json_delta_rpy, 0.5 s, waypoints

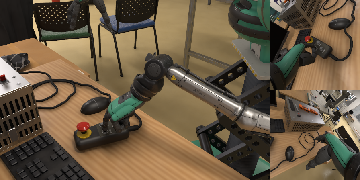R 581 40 276, 0 0 -100, 100 0 0, 96, tips 15 -12 123, 21 106 124, 4 106 125, -13 107 122, -28 104 102. L 461 279 62, -12 1 -99, -99 0 12, 0, tips 33 -78 95, 29 -110 122, 5 -41 64, -10 -37 58, -22 -37 55. Camera 421 807 542, 2 -84 -55, -100 -3 0

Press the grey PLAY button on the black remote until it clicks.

{"right": {"position": {"x": 0.8, "y": 0.1, "z": 0.0}}, "left": {"rotation": {"roll": 0.1, "pitch": 0.8, "yaw": 0.0}, "thumb": {"thumb_x": 0.0, "thumb_y": 0.1, "thumb_z": 0.0}, "index": {"index_x": -0.6, "index_y": 1.3, "index_z": 0.7}, "middle": {"middle_x": 0.0, "middle_y": 0.0, "middle_z": -0.1}, "ring": {"ring_x": 0.0, "ring_y": 0.0, "ring_z": -0.1}, "little": {"little_x": 0.3, "little_y": -0.1, "little_z": 0.1}}}
